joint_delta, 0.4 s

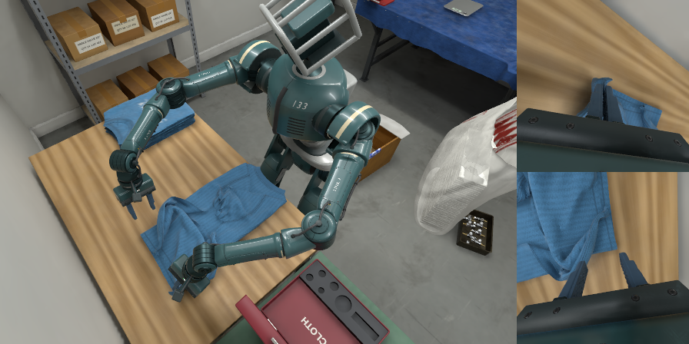R joints 86 20 -88 55 -88 77 -56, 627 -122 938, 11 19 -98, 99 0 11, 54. L joints 79 27 -91 60 -99 50 -133, 676 150 888, 43 -25 -87, 12 -93 33, 4. Torso joints 402. Base. Camera 696 541 1871, -39 -46 -80, -76 65 0

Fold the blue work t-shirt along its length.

L477527515497519469470503 B500500500
